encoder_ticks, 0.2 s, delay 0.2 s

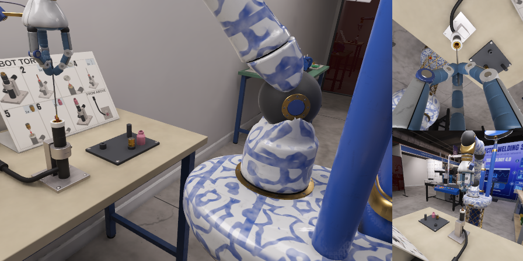R joints -23 34 -22 68 12 80 84, 587 97 302, 0 0 -100, 15 -99 0, 0, tips 0 -6 146, 6 4 147, -8 5 146. Torso joints 531. Camera -16 543 450, 40 -83 -38, -88 -46 7
1781,2431,1797,2823,2187,2961,3008,0,0,-6,146,6,4,147,-8,5,146,531

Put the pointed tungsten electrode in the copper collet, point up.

1779,2433,1798,2837,2188,2945,3007,0,0,-2,144,0,1,143,-3,2,143,531
